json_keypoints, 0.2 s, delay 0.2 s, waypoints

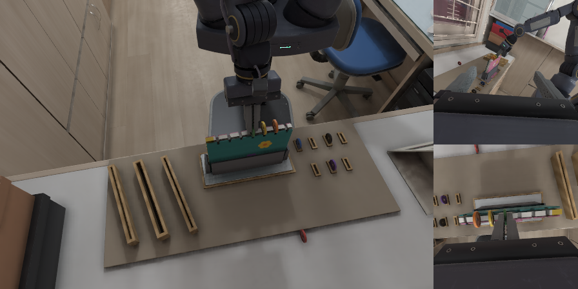R 534 -65 189, 31 6 -95, 20 -98 0, 4. L 294 341 339, 48 -88 -7, -83 -47 31, 110. Camera 887 -114 684, -52 -5 -85, -3 100 -4
{"right": {"points": [496.7, -72.1, 302.6, 531.9, -53.3, 188.9, 536.6, -76.4, 188.9]}, "left": {"points": [236.9, 446.0, 347.0, 240.3, 310.1, 358.6, 347.6, 371.5, 318.6]}}

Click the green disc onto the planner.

{"right": {"points": [496.4, -72.2, 296.8, 532.0, -55.1, 183.1, 536.0, -74.7, 183.1]}, "left": {"points": [236.8, 446.4, 346.9, 240.2, 310.5, 358.5, 347.6, 371.9, 318.6]}}
